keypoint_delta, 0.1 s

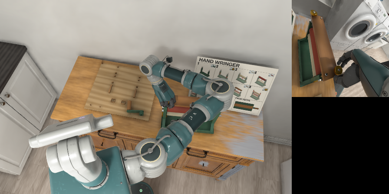R 81 998 528, 0 100 -2, 65 -1 -76, 32, tips 14 23 124, 24 70 125, 6 70 125, -10 40 66, -21 39 60. Base. Camera 1256, -2 88 48, 100 2 0

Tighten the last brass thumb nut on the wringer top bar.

R501500500503501498497501505t500500500i500499500m500500500r500500500l500500500 B500500500
